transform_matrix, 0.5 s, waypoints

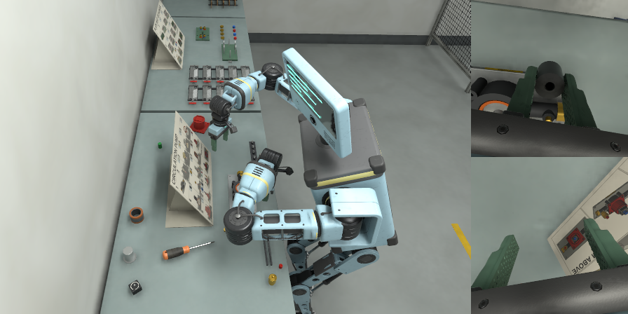R 497 -267 123, 0 0 -100, 51 86 0, 76. L 287 -20 79, 0 0 -100, -1 100 0, 29. Base. Camera 402 962 1260, 1 -71 -70, -100 -6 4
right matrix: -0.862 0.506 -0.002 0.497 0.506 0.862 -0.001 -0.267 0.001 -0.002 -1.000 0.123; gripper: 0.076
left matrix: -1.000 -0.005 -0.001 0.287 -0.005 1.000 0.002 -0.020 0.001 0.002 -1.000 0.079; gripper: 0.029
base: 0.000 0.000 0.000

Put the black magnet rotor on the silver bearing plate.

right matrix: -0.862 0.506 -0.002 0.497 0.506 0.862 -0.001 -0.267 0.002 -0.002 -1.000 0.122
left matrix: -1.000 -0.006 -0.002 0.367 -0.006 1.000 0.002 -0.069 0.002 0.002 -1.000 0.131; gripper: 0.020
